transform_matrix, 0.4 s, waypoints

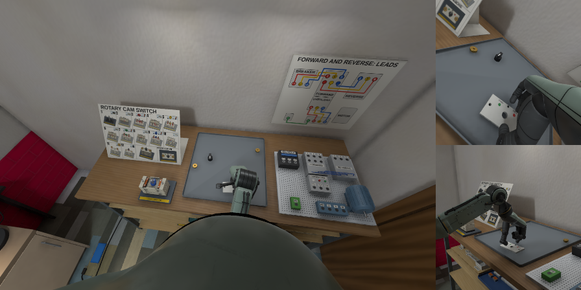R 491 15 13, -13 -3 -99, 97 20 -13, 34, tips 21 20 134, 21 93 136, 8 53 89, -13 49 80. Base. Camera 103 15 833, 60 13 -79, 21 -98 0
matrix: -0.206 0.970 -0.131 0.491 0.978 0.204 -0.030 0.015 -0.002 -0.134 -0.991 0.013; gripper: 0.034; thumb: 0.021 0.020 0.134; index: 0.021 0.093 0.136; middle: 0.008 0.053 0.089; ring: -0.013 0.049 0.080
base: 0.000 0.000 0.000

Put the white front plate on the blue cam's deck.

matrix: -0.207 0.970 -0.131 0.490 0.978 0.204 -0.030 0.015 -0.002 -0.134 -0.991 -0.005; gripper: 0.035; thumb: 0.021 0.019 0.134; index: 0.020 0.093 0.136; middle: 0.008 0.053 0.090
